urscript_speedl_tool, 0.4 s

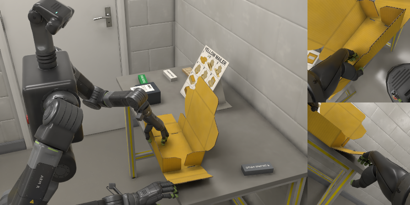R 16 999 969, 61 74 29, 66 -68 32, 67, tips 15 5 124, 21 88 125, 4 87 125, -12 89 122, -27 90 109. L -35 974 1293, -23 97 -1, -97 -23 0, 44, tips 18 -39 120, 19 -99 125, 2 -96 125, -12 -98 121, -27 -95 107. Base. Camera 1802, -1 51 86, 100 3 0

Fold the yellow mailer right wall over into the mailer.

speedl(in_tool([0.020, 0.071, -0.069, 0.31, 0.13, -0.17]), a=5) # right
rq_move(73) # right
set_thumb([0.000, 0.000, 0.000]) # right
set_index([0.000, 0.000, 0.000]) # right
set_middle([0.000, 0.000, 0.000]) # right
set_ring([0.000, 0.000, 0.000]) # right
set_little([0.000, 0.000, 0.000]) # right
speedl(in_tool([-0.001, 0.001, 0.000, 0.00, 0.00, 0.00]), a=5) # left
rq_move(131) # left
set_thumb([-0.004, 0.018, 0.010]) # left
set_index([0.000, 0.000, 0.000]) # left
set_middle([0.000, 0.000, 0.000]) # left
set_ring([0.000, 0.000, 0.000]) # left
set_little([0.000, 0.000, 0.000]) # left
set_base([0.000, 0.000, 0.000])
